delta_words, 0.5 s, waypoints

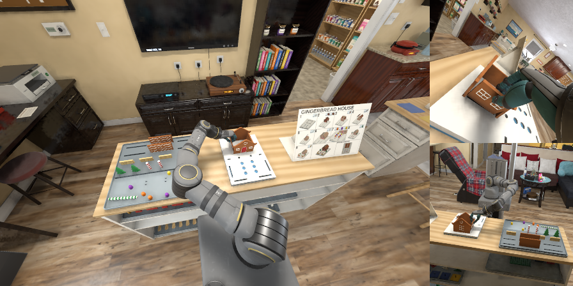R 95 627 558, 30 94 14, 95 -31 9, 2, tips 13 31 105, 20 45 106, 6 46 105. Base. Camera 1555, 0 76 65, 100 0 0

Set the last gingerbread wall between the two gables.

R right 10 down 1 near 1 tipnear 3 ccw 1 tipleft 11 close 2t502516494i498493497m499494497 B500500500
